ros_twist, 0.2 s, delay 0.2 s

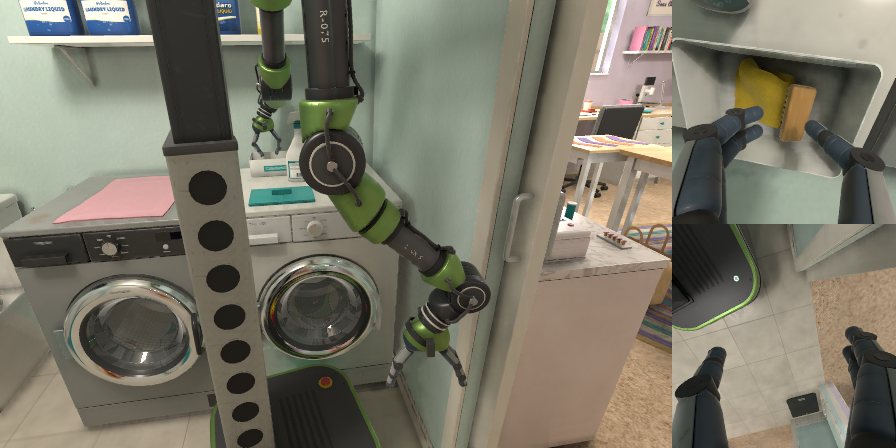R 254 -286 671, 7 -3 -100, 94 -34 8, 126, tips 0 -75 146, 12 74 147, -12 74 147. L 123 784 942, 12 -7 -99, -98 14 -13, 45, tips 0 32 145, 12 -30 146, -12 -31 146. Base. Camera -101 -761 1282, 29 87 -41, 95 -33 -2

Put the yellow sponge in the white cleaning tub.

right_twist: {linear: {x: 0.000, y: 0.000, z: 0.000}, angular: {x: 0.00, y: 0.00, z: 0.00}}
right_gripper: {position: 0.126}
right_thumb: {thumb_x: 0.000, thumb_y: 0.000, thumb_z: 0.000}
right_index: {index_x: 0.000, index_y: 0.000, index_z: 0.000}
right_middle: {middle_x: 0.000, middle_y: 0.000, middle_z: 0.000}
left_twist: {linear: {x: 0.007, y: -0.004, z: 0.018}, angular: {x: 0.03, y: -0.02, z: 0.12}}
left_gripper: {position: 0.046}
left_thumb: {thumb_x: 0.000, thumb_y: 0.000, thumb_z: 0.000}
left_index: {index_x: 0.000, index_y: 0.000, index_z: 0.000}
left_middle: {middle_x: 0.000, middle_y: 0.000, middle_z: 0.000}
cmd_vel: {linear: {x: 0.000, y: 0.000}, angular: {z: 0.00}}
